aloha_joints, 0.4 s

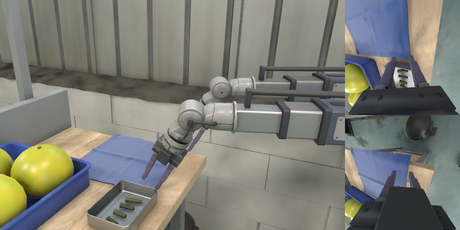R joints -25 79 94 -8 -64 117, 676 90 942, 45 7 -89, -90 2 -45, 36. L joints 19 64 83 10 -64 69, 677 345 942, 46 0 -89, -89 0 -46, 36. Torso joints 665. Camera 349 963 1402, 37 -86 -35, -92 -40 1
[0.326, 0.064, 0.083, 0.166, -1.123, 1.208, 0.45, -0.436, 0.079, 0.094, -0.136, -1.120, 2.040, 0.45, 0.665]

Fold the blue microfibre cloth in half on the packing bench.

[0.281, 0.086, 0.105, 0.061, -1.338, 1.307, 0.45, -0.426, 0.108, 0.123, -0.097, -1.355, 1.981, 0.45, 0.665]
